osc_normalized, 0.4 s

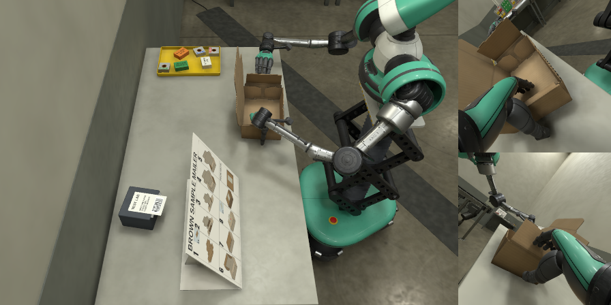R 458 -188 81, 11 76 -64, 9 63 77, 68, tips 15 9 126, 21 90 126, 4 93 125, -13 92 122, -27 93 108. L 485 73 15, 1 -3 -100, 7 100 -3, 96, tips 16 8 123, 21 -106 124, 4 -106 126, -13 -107 122, -28 -105 102. Base. Camera 618 1160 1208, 0 -63 -77, -100 0 0

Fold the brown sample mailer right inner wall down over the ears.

[0.030, 0.284, -0.055, -0.270, 0.035, 0.060, 0.05, 0.007, 0.049, -0.015, 0.000, -0.048, -0.009, 0.000, -0.053, -0.010, 0.000, -0.056, 0.000, 0.000, -0.052, 0.007, 0.000, 0.000, 0.000, 0.000, 0.000, 0.000, -1.00, 0.000, 0.000, 0.000, 0.000, 0.000, 0.000, 0.000, 0.000, 0.000, 0.000, 0.000, 0.000, 0.000, 0.000, 0.000, 0.000, 0.000, 0.000]
